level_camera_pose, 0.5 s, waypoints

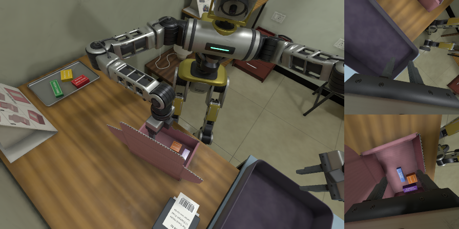R 13 593 332, 0 100 -1, 56 0 83, 80. L 438 475 128, -20 97 13, 12 -11 99, 35. Base. Camera 1500, 9 82 57, 99 -11 0
R503648333500600499556500583080 L609619282480597513512489599035 B500500500

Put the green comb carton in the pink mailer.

R458650357500600500566500575080 L610619282
